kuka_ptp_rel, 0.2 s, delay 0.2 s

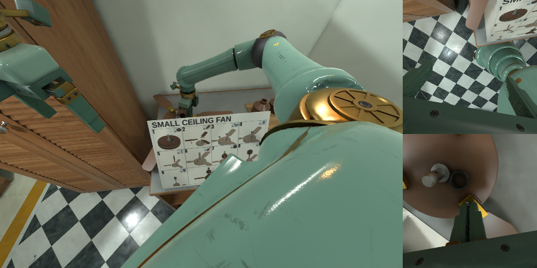R joints 91 55 -112 88 110 -76 33, 487 -362 891, 0 0 -100, 37 -93 0, 2. L joints 120 12 -89 92 153 -117 58, 404 -4 1208, 0 0 -100, -89 -46 0, 110. Torso joints 371. Base. Head -46 54. Camera 105 -52 1397, 40 -42 -81, -72 -70 0

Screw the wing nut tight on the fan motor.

R: PTP_REL {A1 -0.03, A2 -0.01, A3 0.03, A4 -0.06, A5 0.02, A6 0.00, A7 -0.05}
R: GRIP(0.2)
L: PTP_REL {A1 -0.01, A2 -0.04, A3 -0.01, A4 -0.06, A5 0.00, A6 -0.02, A7 -0.02}
